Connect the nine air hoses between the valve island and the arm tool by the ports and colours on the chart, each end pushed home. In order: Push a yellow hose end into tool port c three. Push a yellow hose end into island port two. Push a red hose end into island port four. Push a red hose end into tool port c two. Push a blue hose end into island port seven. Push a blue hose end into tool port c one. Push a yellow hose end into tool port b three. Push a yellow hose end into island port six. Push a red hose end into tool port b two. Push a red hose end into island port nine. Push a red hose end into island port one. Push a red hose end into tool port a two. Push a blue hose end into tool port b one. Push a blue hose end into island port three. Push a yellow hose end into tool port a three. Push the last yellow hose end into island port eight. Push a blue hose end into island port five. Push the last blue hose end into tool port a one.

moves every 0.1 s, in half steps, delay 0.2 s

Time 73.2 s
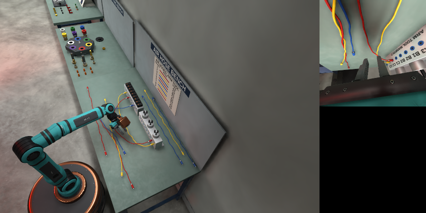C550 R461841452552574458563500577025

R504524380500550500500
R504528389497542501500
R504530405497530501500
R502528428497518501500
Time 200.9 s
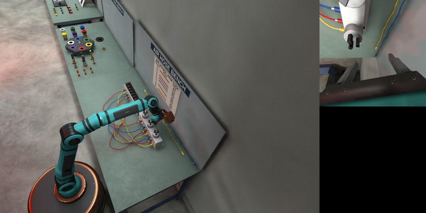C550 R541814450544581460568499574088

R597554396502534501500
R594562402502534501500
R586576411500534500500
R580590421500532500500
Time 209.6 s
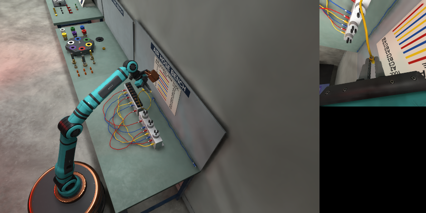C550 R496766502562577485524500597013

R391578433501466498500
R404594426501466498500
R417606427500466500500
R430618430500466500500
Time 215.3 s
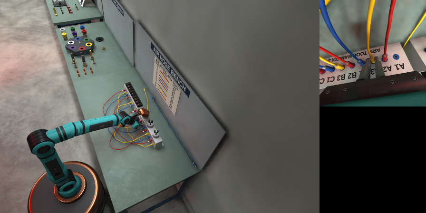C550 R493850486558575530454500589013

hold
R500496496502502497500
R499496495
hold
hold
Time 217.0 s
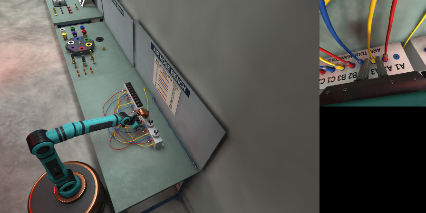C550 R493850485559574531455500589021

R465390528497480498500
R461384551497466498505
R462392578495456497500
R467404597496450495500
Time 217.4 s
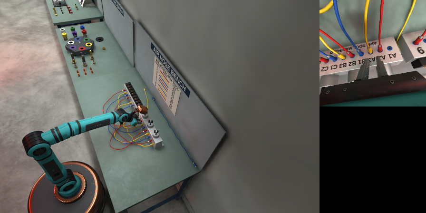C550 R488836487558574533450501586023

R474420614496448495500
R477436628496448495500
R482452635496448495500
R486464640497448494500
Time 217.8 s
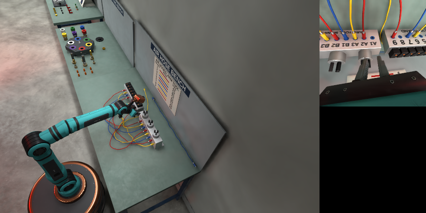C550 R483821504548575546427505568026

R492476643499448495500
R495488645499448495500
R497498646500448493500
R499508647500448493500
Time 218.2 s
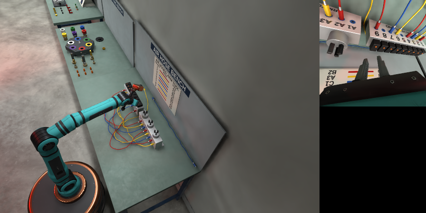C550 R481816523538575555413509549026

R499514647500448493500
R502522644500448493500
R508530643501448494500
R512536640501448494500
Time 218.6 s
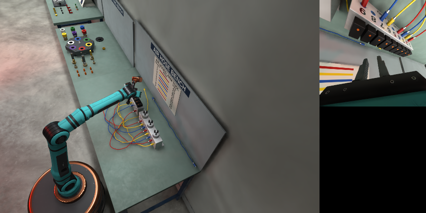C550 R481818546525574562404513523026

R515546638501448494500
R520554634501450494500
R523566629503456495500
R526572623503466495500
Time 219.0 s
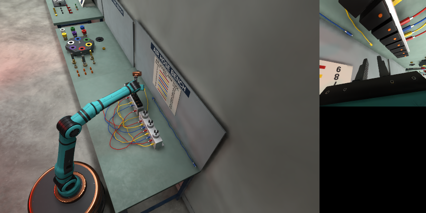C550 R483823568510574567401516496026

R530582612504478498500
R534588598
R533584575
R529574554
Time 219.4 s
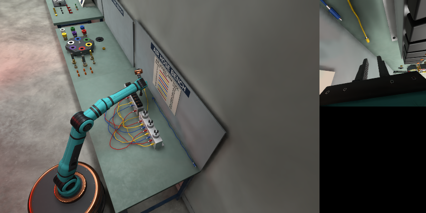C550 R488837589499573568404519478026

R521556533
R513538517
R509524508
R506512501
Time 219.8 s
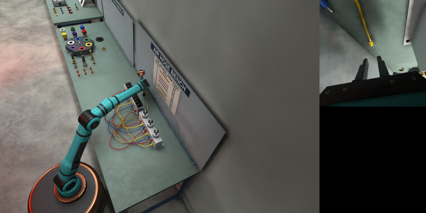C550 R492847596498573568404519478026

R503506499
hold
hold
hold
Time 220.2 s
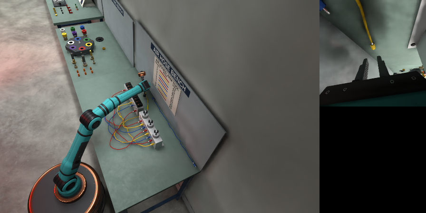C550 R493850597498573568404519478026

R499514497500500500494
R501530498
R501542498
R501544498
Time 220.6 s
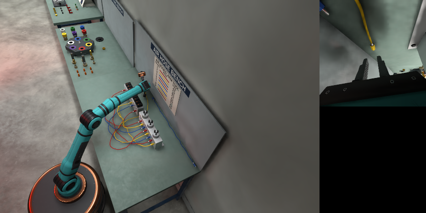C550 R493851597498573568404519478020

R499536497
R498528496
R499522497
R499516497
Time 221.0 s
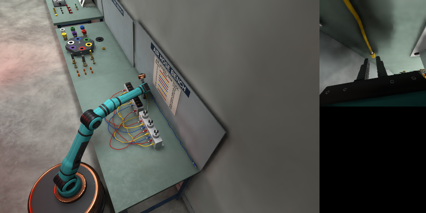C550 R493859597498573568404519478020

hold
hold
hold
R499496497500500500480
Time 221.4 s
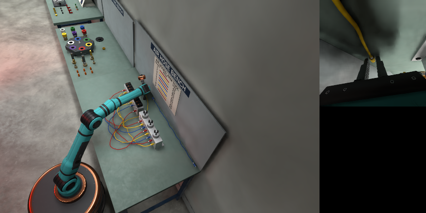C550 R493861597498573568404519478020

hold
hold
hold
R499494497
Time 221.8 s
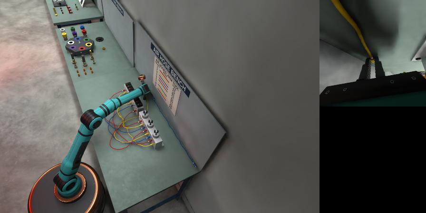C550 R493860597498573568404519478012

R497480494
R493460492
R488430484
R487406479
R487388474
R488382468
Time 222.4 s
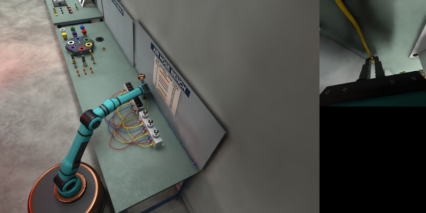C550 R492855595498573568404519478012

R491394472
R495412476
R498442483
hold
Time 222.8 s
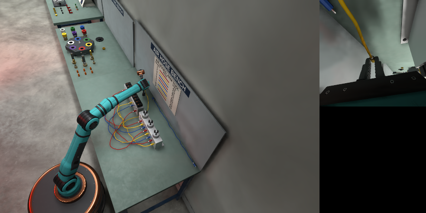C550 R490838591498573568404519478012

hold
hold
hold
hold
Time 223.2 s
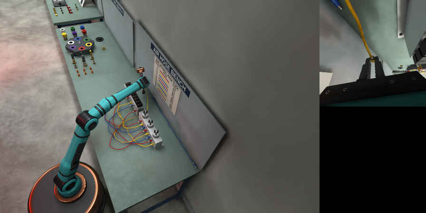C550 R490833590498573568404519478012

R499472490
R499444481
R500406468500502500500
R502380457500504500500
R502362448503508502500
